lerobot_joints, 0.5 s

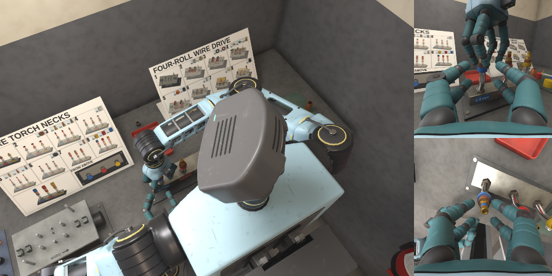R joints 76 -5 -92 90 -104 89 -17, 338 121 143, 0 0 -100, 36 -93 0, 27, tips 19 -21 131, 19 22 131, -19 21 131, -19 -21 131. L joints 29 55 -121 112 -101 -91 -141, 290 152 120, 90 -38 22, -39 -92 0, 42, tips 19 29 131, 19 -30 132, -19 -29 131, -19 29 131. Torso joints 779. Base. Camera -88 165 1079, 45 -23 -86, -49 -87 -2
{"right_j1.pos": 76.1, "right_j2.pos": -4.6, "right_j3.pos": -92.4, "right_j4.pos": 89.5, "right_j5.pos": -104.0, "right_j6.pos": 88.6, "right_j7.pos": -16.5, "right_grip.pos": 24, "right_thumb_x.pos": 18.8, "right_thumb_y.pos": -21.3, "right_thumb_z.pos": 131.4, "right_index_x.pos": 18.6, "right_index_y.pos": 22.0, "right_index_z.pos": 131.0, "right_middle_x.pos": -18.6, "right_middle_y.pos": 21.4, "right_middle_z.pos": 131.0, "right_ring_x.pos": -18.6, "right_ring_y.pos": -21.4, "right_ring_z.pos": 131.1, "left_j1.pos": 29.2, "left_j2.pos": 55.4, "left_j3.pos": -120.6, "left_j4.pos": 111.7, "left_j5.pos": -101.3, "left_j6.pos": -91.3, "left_j7.pos": -140.8, "left_grip.pos": 38, "left_thumb_x.pos": 18.6, "left_thumb_y.pos": 28.8, "left_thumb_z.pos": 131.1, "left_index_x.pos": 18.6, "left_index_y.pos": -29.6, "left_index_z.pos": 131.5, "left_middle_x.pos": -18.6, "left_middle_y.pos": -28.6, "left_middle_z.pos": 131.4, "left_ring_x.pos": -18.6, "left_ring_y.pos": 28.9, "left_ring_z.pos": 131.1, "t1.pos": 779.4, "forward.pos": 0.0, "left.pos": 0.0, "turn_left.pos": 0.0}

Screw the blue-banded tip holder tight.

{"right_j1.pos": 76.2, "right_j2.pos": -4.3, "right_j3.pos": -92.2, "right_j4.pos": 90.0, "right_j5.pos": -103.8, "right_j6.pos": 88.8, "right_j7.pos": -16.3, "right_grip.pos": 24, "right_thumb_x.pos": 18.9, "right_thumb_y.pos": -21.3, "right_thumb_z.pos": 131.4, "right_index_x.pos": 18.6, "right_index_y.pos": 21.9, "right_index_z.pos": 130.9, "right_middle_x.pos": -18.6, "right_middle_y.pos": 21.6, "right_middle_z.pos": 131.0, "right_ring_x.pos": -18.6, "right_ring_y.pos": -21.2, "right_ring_z.pos": 131.2, "left_j1.pos": 29.2, "left_j2.pos": 55.4, "left_j3.pos": -120.6, "left_j4.pos": 111.7, "left_j5.pos": -101.3, "left_j6.pos": -91.3, "left_j7.pos": -140.8, "left_grip.pos": 38, "left_thumb_x.pos": 18.6, "left_thumb_y.pos": 28.8, "left_thumb_z.pos": 131.1, "left_index_x.pos": 18.6, "left_index_y.pos": -29.2, "left_index_z.pos": 131.5, "left_middle_x.pos": -18.6, "left_middle_y.pos": -28.4, "left_middle_z.pos": 131.1, "left_ring_x.pos": -18.6, "left_ring_y.pos": 29.2, "left_ring_z.pos": 131.1, "t1.pos": 779.4, "forward.pos": 0.0, "left.pos": -0.1, "turn_left.pos": 0.0}
